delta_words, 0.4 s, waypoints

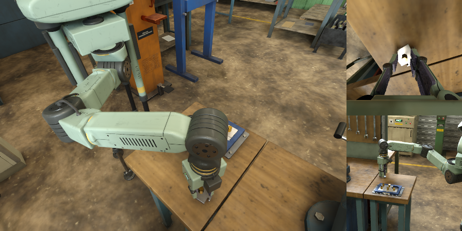R 42 491 189, 0 100 0, 91 0 42, 30. Base. Camera 523, -5 72 69, 100 7 0

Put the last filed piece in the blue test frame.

R right 0 close 23 B500500500
